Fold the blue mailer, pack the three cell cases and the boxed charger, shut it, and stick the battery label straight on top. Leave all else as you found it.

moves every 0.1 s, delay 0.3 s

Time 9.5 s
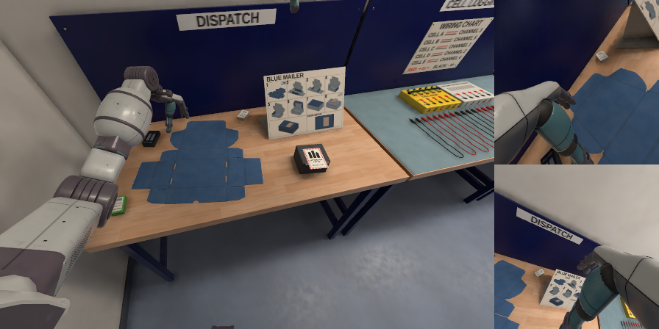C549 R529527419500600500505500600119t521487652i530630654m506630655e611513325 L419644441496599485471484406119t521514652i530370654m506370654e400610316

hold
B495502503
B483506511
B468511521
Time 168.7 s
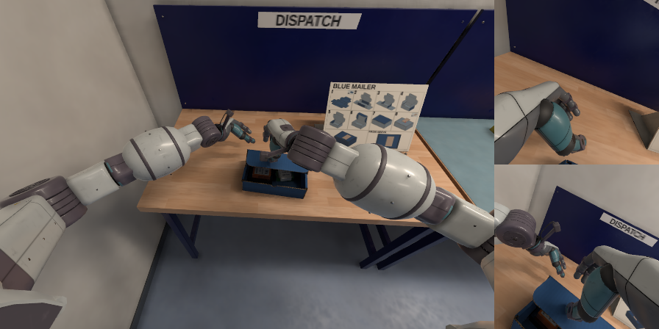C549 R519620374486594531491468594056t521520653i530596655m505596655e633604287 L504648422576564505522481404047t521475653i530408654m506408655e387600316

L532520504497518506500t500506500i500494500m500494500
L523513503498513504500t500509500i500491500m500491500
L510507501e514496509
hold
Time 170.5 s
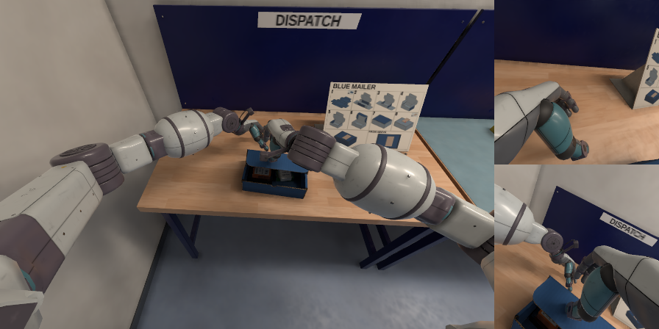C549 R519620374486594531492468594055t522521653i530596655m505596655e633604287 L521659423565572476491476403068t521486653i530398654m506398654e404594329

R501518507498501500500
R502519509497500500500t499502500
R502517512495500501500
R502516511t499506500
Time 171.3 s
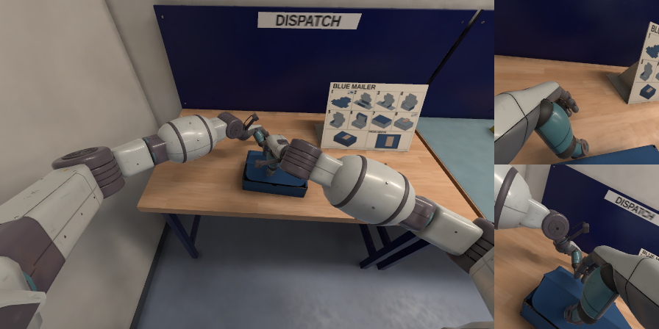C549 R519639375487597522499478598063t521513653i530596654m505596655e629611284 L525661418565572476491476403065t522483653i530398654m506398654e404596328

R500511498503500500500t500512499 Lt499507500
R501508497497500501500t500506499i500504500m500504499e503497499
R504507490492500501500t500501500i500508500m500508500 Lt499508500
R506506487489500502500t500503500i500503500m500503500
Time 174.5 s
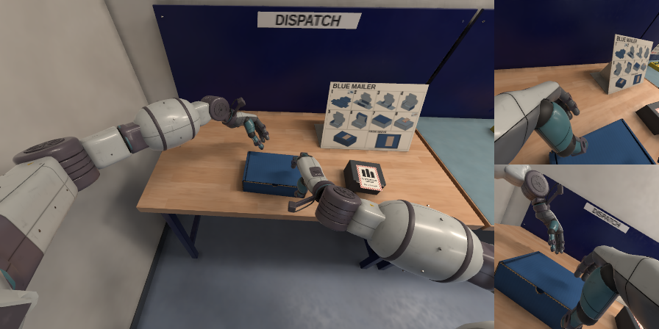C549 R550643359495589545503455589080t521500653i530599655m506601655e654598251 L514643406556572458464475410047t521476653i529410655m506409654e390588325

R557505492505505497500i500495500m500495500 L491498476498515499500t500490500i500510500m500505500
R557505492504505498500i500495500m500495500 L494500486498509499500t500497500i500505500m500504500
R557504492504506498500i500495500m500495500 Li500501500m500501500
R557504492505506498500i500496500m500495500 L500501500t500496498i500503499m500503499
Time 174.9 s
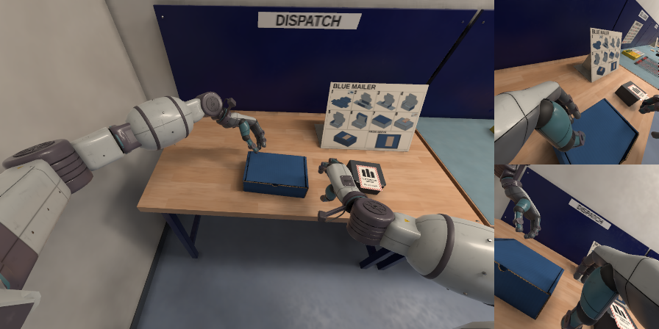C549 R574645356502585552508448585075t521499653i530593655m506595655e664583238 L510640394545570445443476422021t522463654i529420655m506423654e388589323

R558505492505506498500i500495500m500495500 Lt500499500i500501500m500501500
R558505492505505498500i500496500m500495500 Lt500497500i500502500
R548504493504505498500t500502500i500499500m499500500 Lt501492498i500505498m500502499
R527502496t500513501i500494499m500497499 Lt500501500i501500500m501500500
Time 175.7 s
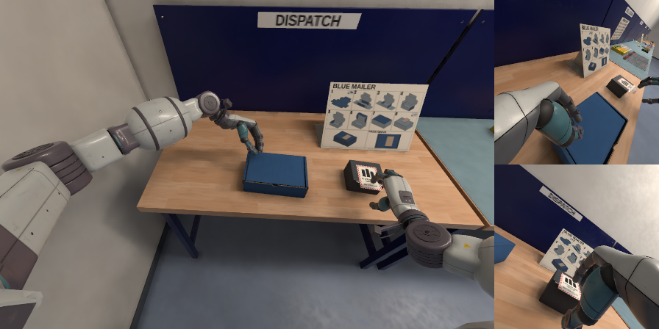C549 R614647351512579561516438577058t521505654i530582654m506586654e670560227 L508639392543569442439475425009t522456652i530427654m506426654e388589323

Rt500510500
Rt500511500
R499499499t500511500
Rt500512500
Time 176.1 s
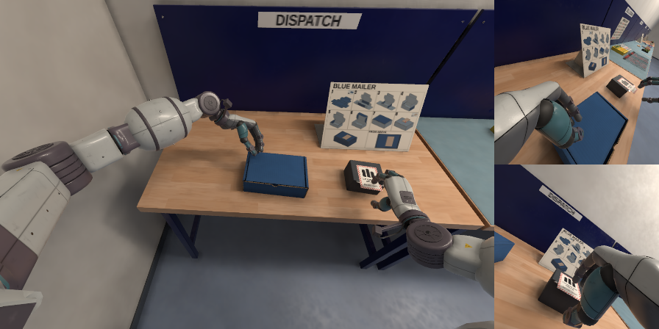C549 R614647351512579560516438577055t521508653i530583655m506584654e671560226 L509639392543569442439475425013t521459653i530425654m506426655e388589323

R500500500t500512500
Rt500504500i500499500m500499500
Rt501514498i500491498m500495499
Rt500502500i500501500m499500500
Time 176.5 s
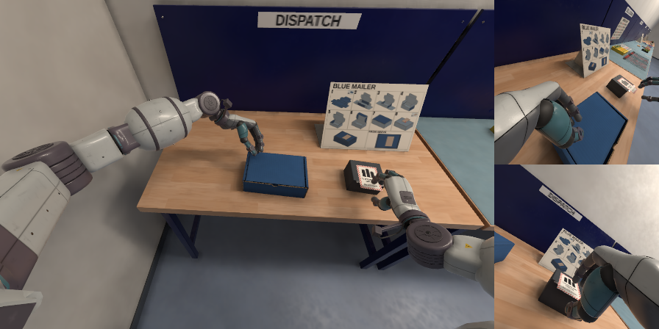C549 R614647351513579560516438577040t522523653i530583655m506584654e671560226 L509639392543569442439475425013t521458653i530425654m506426655e388589323

R501508507i500502500m500501500
R502517516t499499501i500505501
R505517524 L500500500
R506507528t500501500m500499500
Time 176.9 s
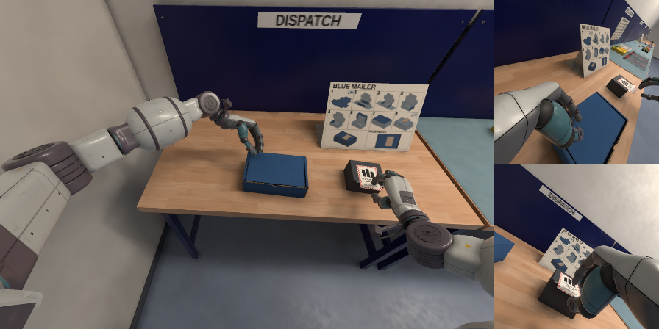C549 R614647351512579560516438577028t522533653i530580654m506582654e670561227 L509639392543569442439475425013t521458653i530425654m506426655e388589323

R504499520t500504500i500496500m500496500
R501498506t500503500i500499500m499500500
R499498496t500506499i500497500m500499500
R499498494t500501500m500498500
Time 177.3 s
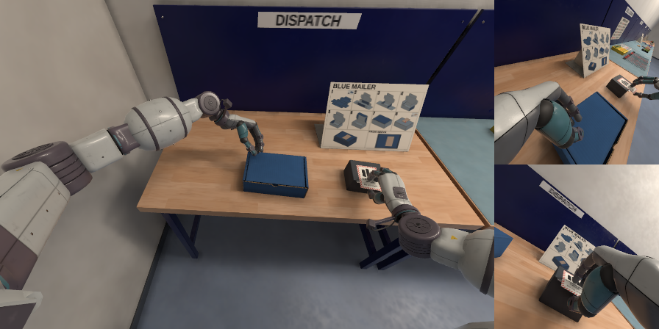C549 R616652361513579560516438577031t521532653i530583655m506583654e668570229 L508639392543569442439475425013t521458653i530425654m506426655e388589323

R499498495t500504500i500495500m500495500
R499499496i500495500m500495500
R499499498t500504500i500495500m500495500
Rt500504500i500495500m500495500
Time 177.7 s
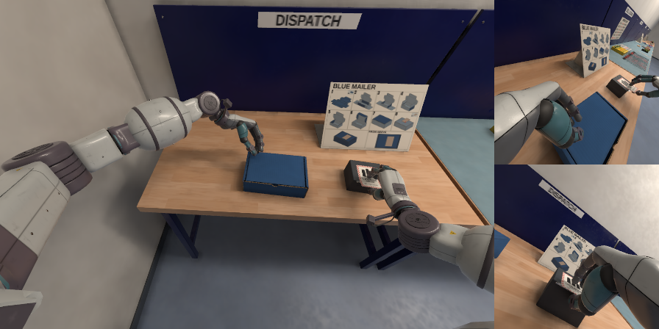C549 R616652360513579560516438577023t522536653i530580655m506581654e669569229 L509639392543569442439475425013t521458653i530425654m506426655e388589323

Rt500504500i500495500m500495500
R500499499t500504500i500495500m500495500
Rt500504500i500495500m500495500
Rt499504500i500495500m500495500
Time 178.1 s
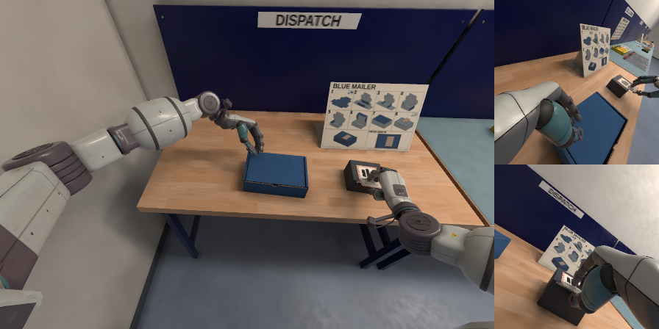C549 R616651359512579560516438577013t522541653i530574655m506574654e669568229 L509639392543569442439475425013t521458653i530425654m506426655e388589323

Rt499504500i500494500m500495500
Rt500502500i500499500m500498500
Rt500504499i500497499m500499499
Rt501508497i499494497m500498498
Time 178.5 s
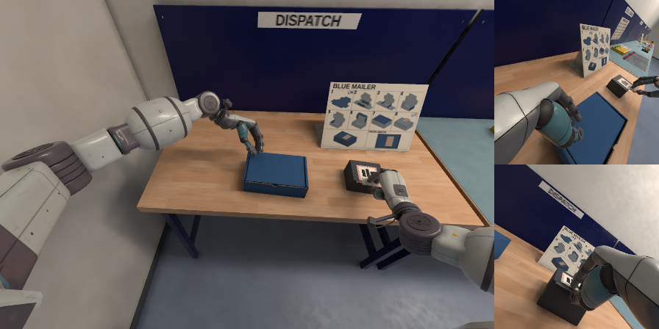C549 R616651359512579560516438577003t522545653i530568655m506569655e669568229 L508639392543569442439475425013t521458653i530425654m506426655e388589323

Rt501511496i499491496m501496497
hold
R500500500i500490496m500495498
R500492499504500499500
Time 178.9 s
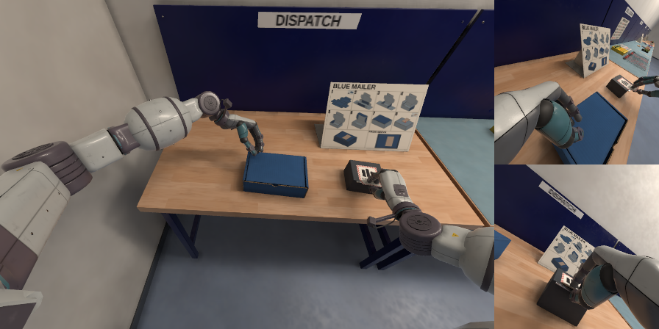C549 R616651359513579561516438577000t521547653i530568655m505568654e669568229 L509639392543569442439475425013t521458653i530425654m506426655e388589323

R499482498509500498500i500491497e502492500
R499470498513500497500e502490499
R500461502517500496500t501508498
R500459502516500497500
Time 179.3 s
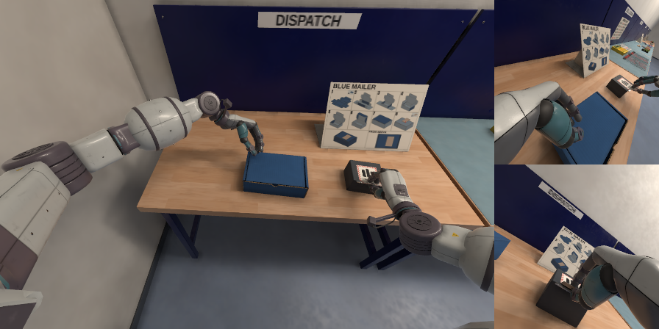C549 R616650359513577562516437576000t522549652i530566654m506567654e669568228 L508640392543569442439475425013t521458653i530425654m506426655e388589323

R499458503512500498500
R483470506507500498500
R461487509503499499500
R448500511
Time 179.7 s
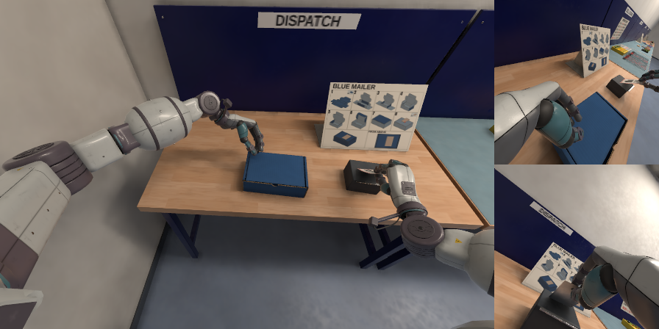C549 R616633361516561578512421559000t522549652i530565654m505566654e670562228 L509640392543569442439475425013t521458653i530425654m506426655e388589324

R446501512
R446502511e482551521
R446503510501499500500e479549523
R446503511
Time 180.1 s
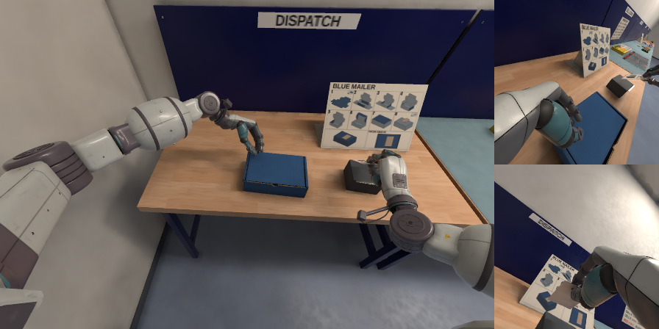C549 R600627364516558580511418556000t522549652i530565654m505566654e666578233 L509640392543569442439475425013t521458653i530425654m506426655e388589324

R446501511
R446502511e470546526
R446503511500499500500e468542527
R447502511e465540527
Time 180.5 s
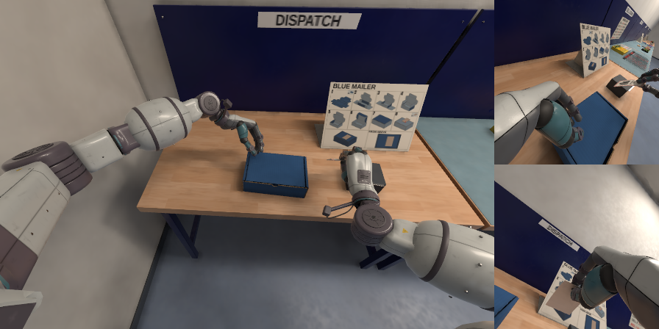C549 R578628369516557581511418556000t522549652i530565654m505566654e656599242 L508639392543569442439475425013t521458653i530425654m506426655e388589323

R446503510e464538527
R447503510500499500500
R447502511500498500500
R448501511e458530525
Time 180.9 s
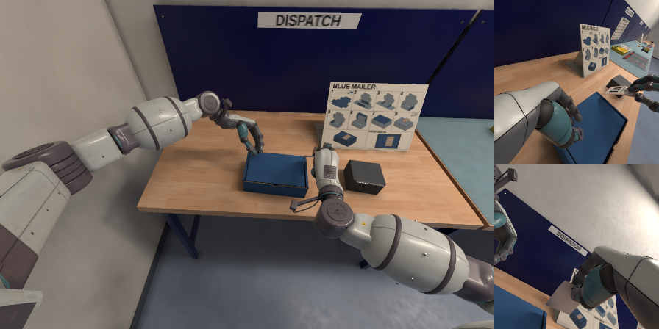C549 R556629373516557581510418556000t522549652i530565654m505566654e641616254 L509639392543569442439475425013t521458653i530425654m506426655e388589323

R449502509e458526525
R464502506e470517518
R484500503
hold
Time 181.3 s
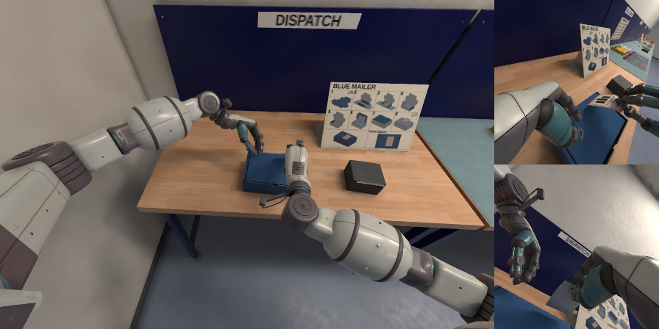C549 R534629377515557581509418556000t522549652i530565654m505566654e624629264 L508639392543569442439475425013t521458653i530425654m506426655e388589323

hold
hold
hold
R501509500
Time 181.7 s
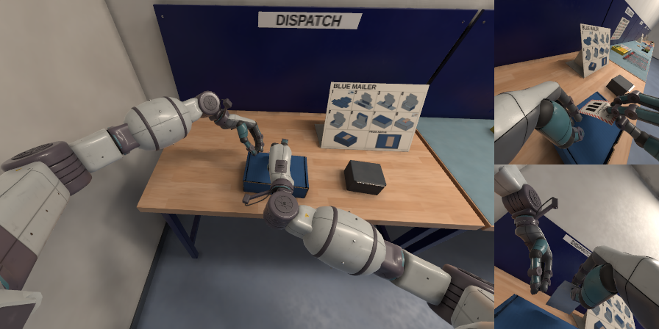C549 R527630378515557581509418556000t522549652i530565654m505566654e620631266 L509639392543569442439475425013t521458653i530425654m506426655e388589323

R503518499500499500500
R503520498
R501517496 L503500499t500499501m500502500
R499517490500499501500e502501492 L513503494t500499500i500501500m500500499
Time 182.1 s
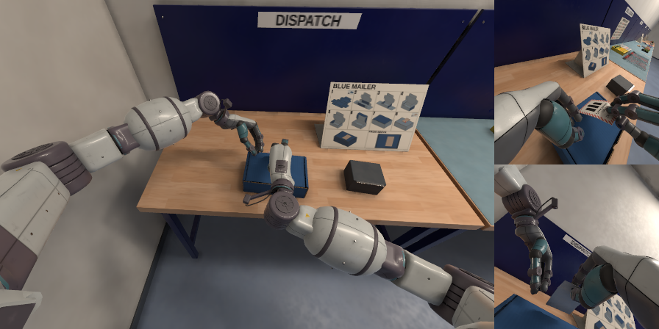C549 R528632378514557581509418556000t522549652i530565654m505566654e621631265 L509639392543569442439475425013t521458653i530425654m506426655e388589323

R499520485e505501489 L524507488t501492498i500504499m500503499
R500525483500498500500e504502486 L527509484t500498500i500500501m500502500
R500528484e503504485 L523509484i500502501
R500519490 L514505489t500493498i500504499m500502499
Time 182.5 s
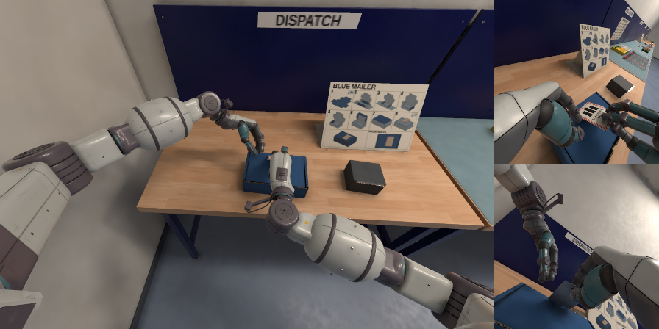C549 R528639376513557581509418556000t522549652i530565654m505566654e622632261 L512640390543569442439475425011t521458653i530426654m506427654e390590324

Lt499500500i500502500m500501500
R499500500 Lt500501500m500500501
Lm500499501
Lt500502501
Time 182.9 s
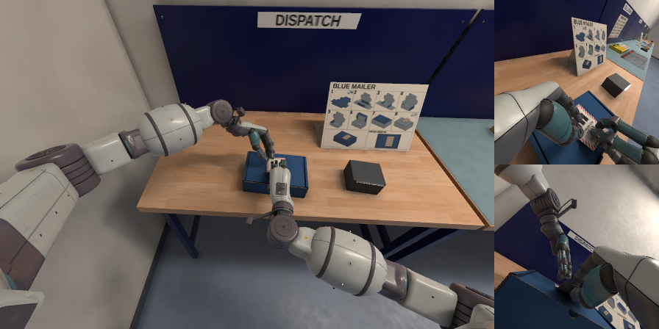C549 R528648370511557581508418556000t522549652i530564654m505566654e622633257 L520643385543569442439475425005t522454653i530428655m506429654e392591324

R501500500
hold
R501500500
hold
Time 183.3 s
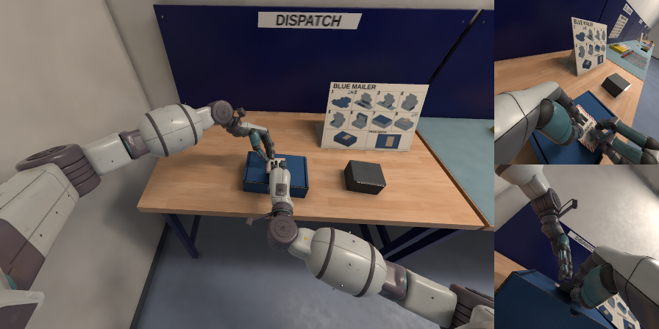C549 R528648370512557581508418556000t522549652i530564654m505566654e622633257 L520643385543569442439475425006t521455653i530428655m506429655e392591324

hold
hold
R499500501500501500500
R498500501500503500500
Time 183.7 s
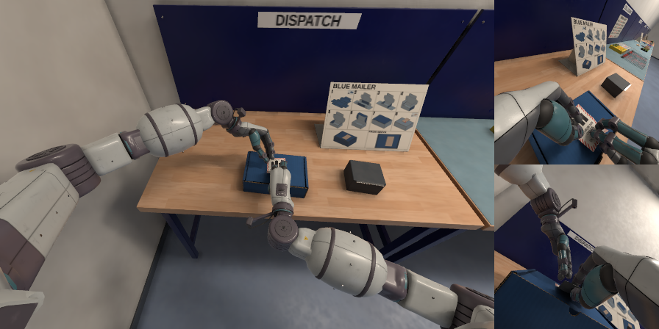C549 R528648370512557581508418556000t522549652i530564654m505566654e623633257 L520643385543569442439475425006t521455653i530428655m506429655e392591324

R498500501500504500500
R498500501500504500500
R498500501500503500500
R499500500
hold
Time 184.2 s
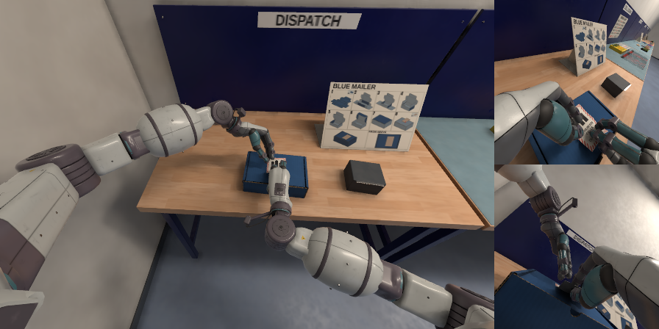C549 R527648371515557581510418556000t522549652i530564654m505566654e619635257 L520643385543569442439475425006t521455653i530428655m506429655e392591324

hold
hold
hold
R499500500
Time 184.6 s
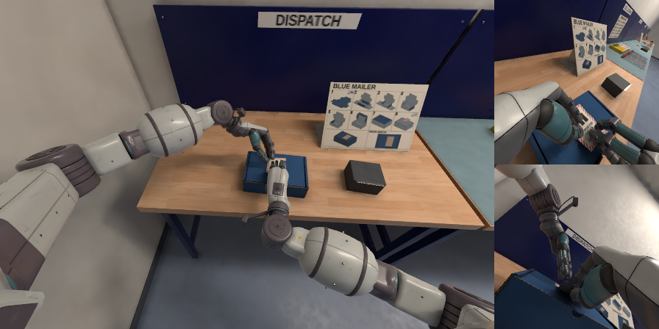C549 R527648371516557581511418556000t522549652i530564654m505566654e618636258 L520643385543569442439475425006t521455653i530428655m506429655e392591324

hold
hold
hold
L501502492500508500500t500503500i500497500m500497500
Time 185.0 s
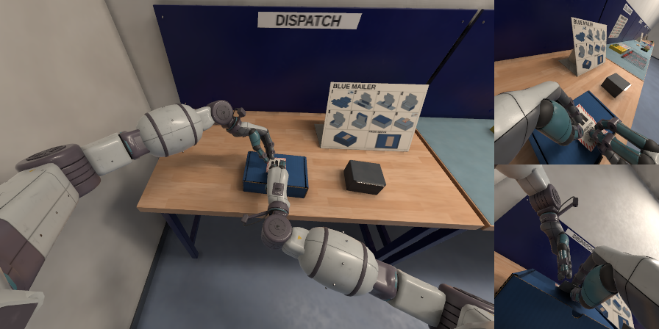C549 R527648371516557580511418556000t522549652i530564654m505566654e618636258 L520643385543569442439475425006t521455653i530428655m506429655e392591324

L502505484500514500500t500506500i500494500m500494500
L504508485500512500500t500509500i500491500m500491500
Rt501506498i500496498m501498499 L503509491
R500497502t500502500i500499500m500499500 L502509496
R500496504t500499500i500501500m500501500 L501509497
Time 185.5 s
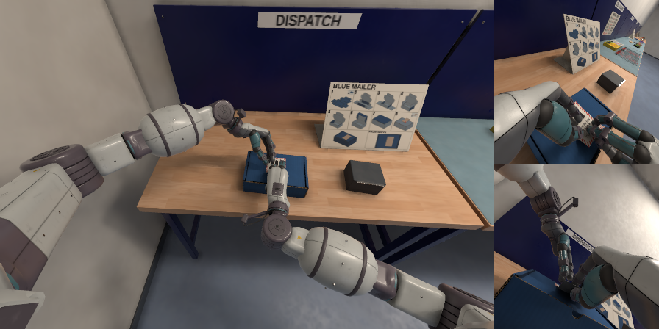C549 R527648371516557580511418556000t522549652i530564654m505566654e618636258 L520645381536569437430475433014t521459653i530425655m506425655e395593325

R500496503
R500498500t500500499i500502500m500501500 L500506499
Rm500502500 Lm499497502
R500499499t500500499i500504500m500504500 Lt500501500m499496502
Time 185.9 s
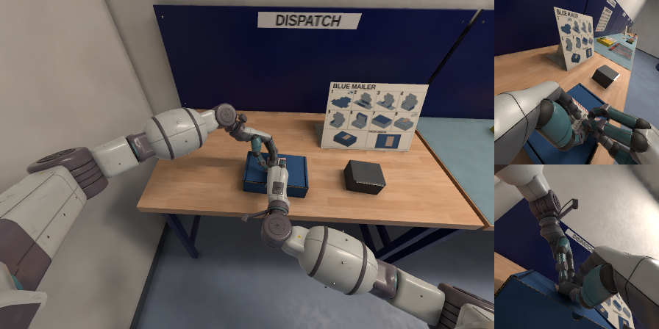C549 R527647372516557580511418556000t521546653i530565654m505567654e618636258 L521647380534570437429475434023t521464653i530419655m506422653e396594325

R500499498t500497499i500508500m500507500 Lm499494503
R499499496t500496499i500508500m500507500 Lm499493503
R499499494i500506501m500505501 L499504499
R499499491t499499500 Lm499492503
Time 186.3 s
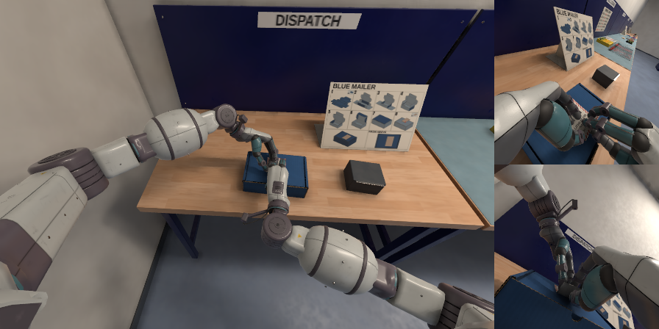C549 R527647371516557580511418556006t521542653i530568654m505570654e618636258 L521647380534570437429476434023t521464653i530419655m506423653e395595324

R498498485e503499495 Lm499491504
R499496479t498500499i500502500m500502500e505499492
R505490469t498500499e513495485 Lm499490504
R514485462499499500500t498500499i500502500e524490478 Lm498491503
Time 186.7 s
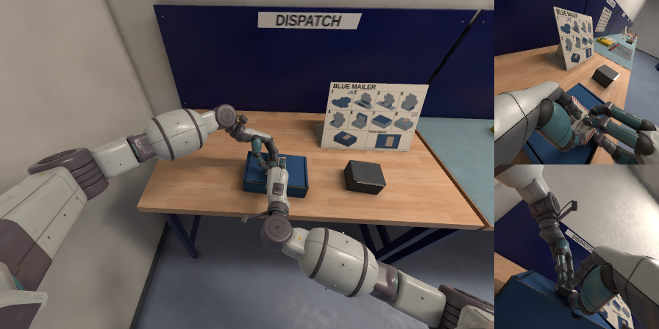C549 R527647369516557581511418556018t523537653i530575655m505576655e619636257 L521647379534569437429476434024t521465653i530419655m506423653e395595324

R529479467500498500500t500496500i500505500m500505500e538476477 Lm498490503
R543479475500497500500t500498501i500503500m500503500e549463476
R551476481500496500500t500495501i500506500m500506500e555452476
R548479482t500494500i500507500m500507500e552451477
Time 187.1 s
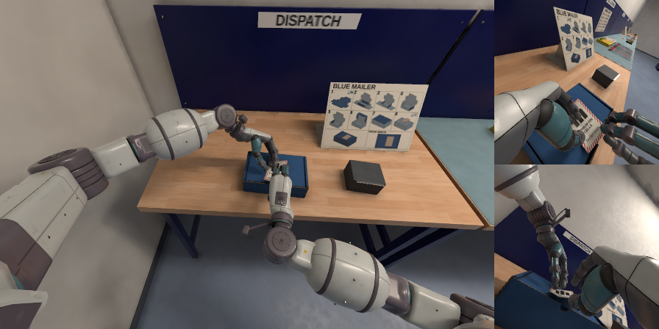C549 R530642356515557580511418556021t521536653i530577655m505577654e628631249 L521647380535570437429476434025t521465653i530419655m506420654e396595325

R530485489500498500500t500496500
R511494497
hold
Lm499490504
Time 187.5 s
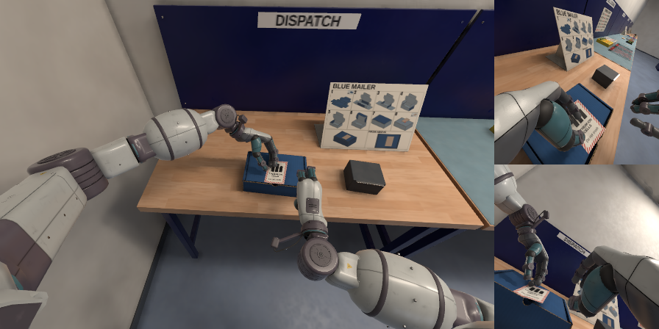C549 R549633348511557581508418557034t521530653i530585655m505585654e647613241 L521647380535570437429476434025t521465653i530419655m506420654e395594325

hold
hold
R501500501
R502500502
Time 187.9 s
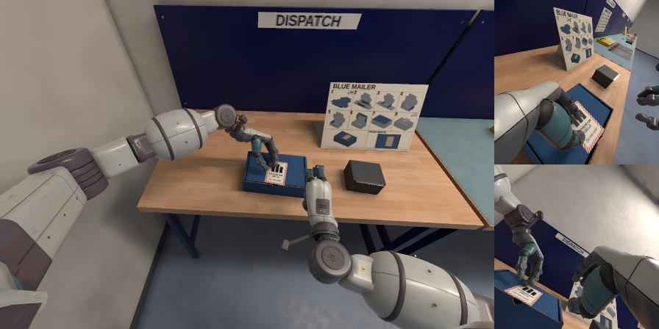C549 R550633347511557581508418557037t521530653i530587655m505587654e647613241 L521647379535570437429476434025t521465653i530419655m506420654e395595325

hold
hold
hold
L500503500
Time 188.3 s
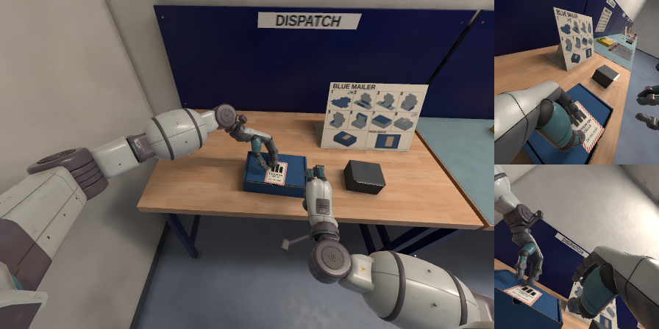C549 R550633348511557581508418557037t521530653i530587655m505587654e647612241 L521647380535570437429476434025t521465653i530419655m506420655e395594325

L499501501
L499500504m499490503
L499501507
L499502508
L498503508m499495501
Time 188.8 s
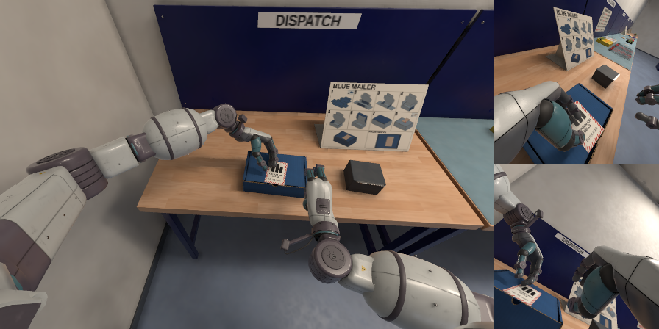C549 R550633347511557581508418557037t521530653i530587655m505587654e647613240 L520646380534570437429475434026t521465653i530419655m506417656e395594325

L498503509m499496501
L498503508
L499502506m499497501
L499503503m499498500
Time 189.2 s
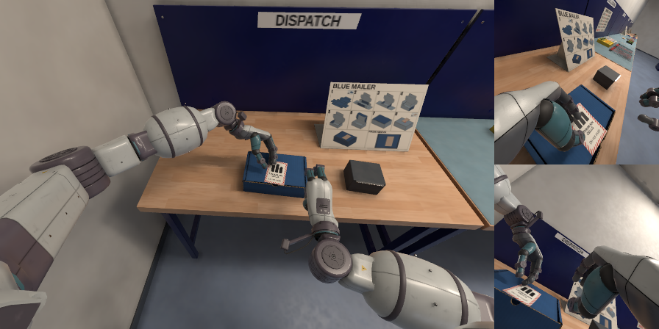C549 R550633348511557581508418557037t521530653i530587655m505587654e647613241 L520646383534569437429475434027t521465653i530419655m506416656e397594326

Lm499499500
hold
L499500500m500499500
L497488501502502501500m499500500e495490503
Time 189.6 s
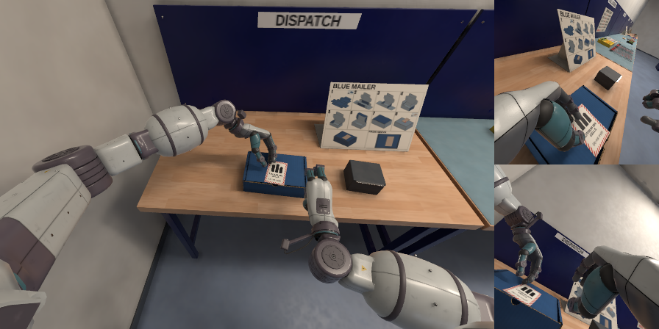C549 R550633347511557581508418557037t521530653i530587655m505587654e647613240 L520646384534569437429475434027t521465653i530419655m505416655e397594326

L495476501505504500500m500501500e493485504
L493476502508508500500m501503500
L490490500511511500500m501503499
L489499499513513500500
L489500500513514500500
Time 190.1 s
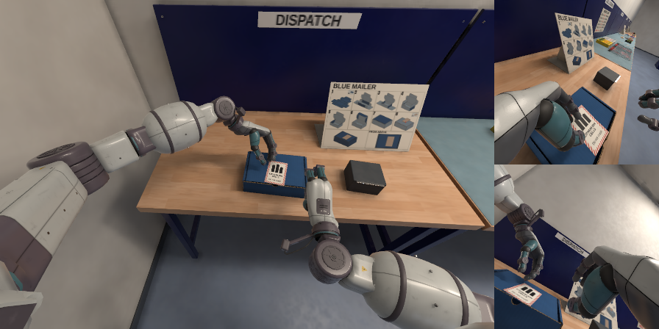C549 R550632347511557581508418557037t521530653i530587655m505587654e647612240 L518640384532573439426479436027t521465653i530419655m505416655e395589327

L489500500513514500500
L489501499514514500500
L489502499514514500500
L489501499514514500500
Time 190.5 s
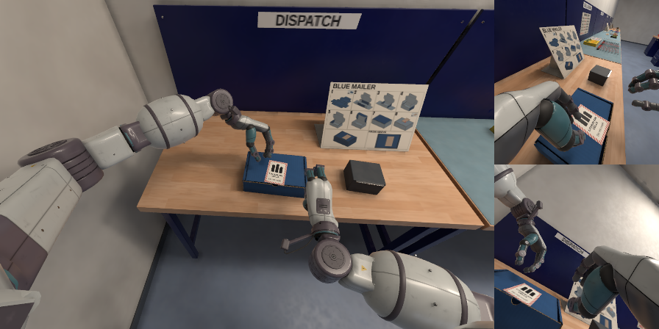C549 R550633348511557581508418557037t521530653i530587655m505587654e647612240 L513639385521583448415489448026t521465653i530419655m506419654e394589326

L488501499513514500500
L488501499514514500500e492495498
L488501499514514500500
L488502499514514500500
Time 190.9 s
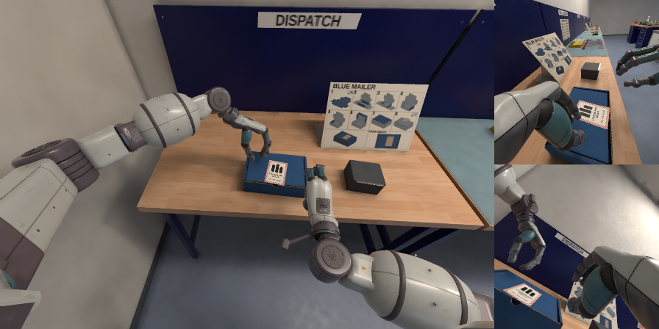C549 R550633348511557581508418557037t521530653i530587655m505587654e647612240 L509640385513591461407497462026t521465653i530419655m506419654e391589325

L488502499513514500500
L489502499513514500500
L488501499514514500500
L488502499513513500500
